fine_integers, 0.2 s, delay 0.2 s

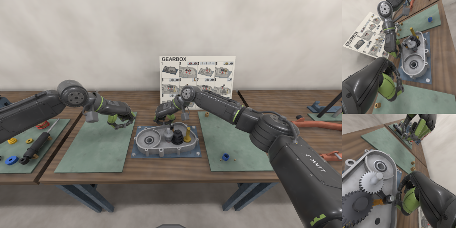R 568 38 36, 8 6 -99, 7 99 7, 0, tips 17 35 106, 19 55 108, 7 44 68, -10 42 60, -22 41 54. L 480 187 119, -1 0 -100, -58 81 0, 0, tips 17 -35 106, 19 -56 108, 6 -44 68, -10 -41 61, -21 -41 55. Base. Head 0 43. Camera 106 1 540, 73 0 -68, 0 -100 0
56761,3801,3631,1185,30587,999,0,1682,3456,10620,1919,5461,10799,663,4422,6777,-1027,4193,6011,-2178,4054,5436,47997,18720,11895,9551,-29868,26,0,1729,-3508,10604,1857,-5588,10794,649,-4373,6781,-959,-4115,6063,-2138,-4063,5469,0,0,0,-7,7511

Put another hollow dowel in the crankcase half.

56763,3820,3595,1182,30588,995,1383,1675,2381,10651,1809,6723,10736,663,4423,6978,-1027,4093,6111,-2178,4054,5536,48012,18707,11890,9548,-29869,21,0,1678,-3702,10525,1921,-5278,10652,647,-4380,6801,-972,-4075,5993,-2107,-4066,5468,-22,-17,0,12,7510
